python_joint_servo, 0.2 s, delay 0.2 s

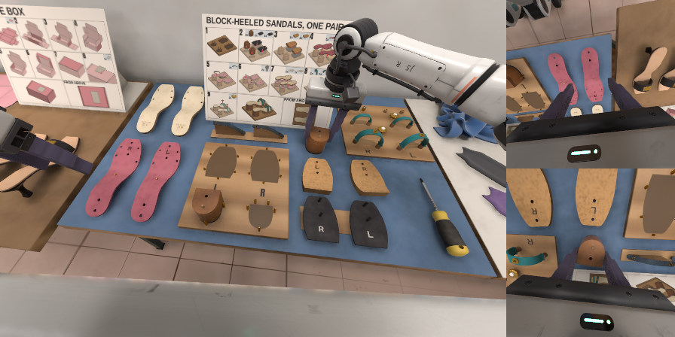R joints 84 26 -86 68 -95 89 -129, 573 -172 42, 0 0 -100, 16 99 0, 58. L joints 128 97 -111 130 89 -92 30, 357 400 148, 27 -1 -96, 6 100 0, 85. Torso joints 359. Head 3 55. Camera 142 3 468, 57 3 -82, 5 -100 0
right.servo_j([1.468, 0.453, -1.499, 1.187, -1.664, 1.558, -2.246])
right.gripper.move(0.058)
left.servo_j([2.225, 1.693, -1.937, 2.267, 1.557, -1.604, 0.519])
left.gripper.move(0.085)
torso.move(0.359)
head.move(0.048, 0.958)

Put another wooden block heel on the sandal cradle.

right.servo_j([1.515, 0.457, -1.480, 1.202, -1.639, 1.610, -2.236])
right.gripper.move(0.052)
left.servo_j([2.226, 1.694, -1.937, 2.267, 1.557, -1.604, 0.518])
